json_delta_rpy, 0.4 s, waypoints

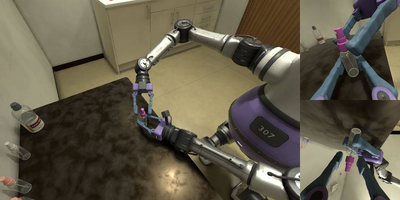R 535 -327 89, 43 75 -50, -87 50 0, 40. L 542 -323 38, 42 -90 -14, -90 -43 0, 24. Camera 702 32 578, -34 -60 -73, -86 51 -1

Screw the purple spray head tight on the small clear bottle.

{"right": {"position": {"x": -0.1, "y": 0.7, "z": 0.9}, "rotation": {"roll": -4.6, "pitch": 2.0, "yaw": 3.4}, "grip": 0.42}, "left": {"position": {"x": 0.0, "y": 0.0, "z": 0.1}, "grip": 0.00}}
